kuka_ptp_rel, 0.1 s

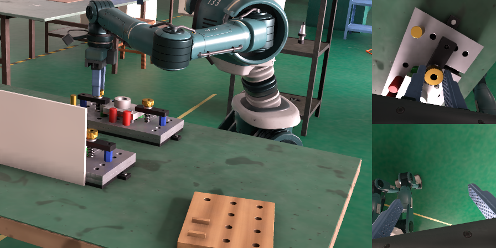R joints 41 102 -8 118 -64 115 -151, 269 -419 266, 0 0 -100, 0 -100 0, 110. L joints 86 38 -82 105 -92 96 46, 444 137 92, 0 -1 -100, -35 -94 1, 29. Torso joints 327. Base. Camera 571 1677 539, -23 -92 -33, -97 21 8

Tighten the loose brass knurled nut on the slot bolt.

L: PTP_REL {A1 -0.02, A2 -0.08, A3 0.03, A4 -0.22, A5 0.12, A6 0.20, A7 -11.99}
L: GRIP(0.0)
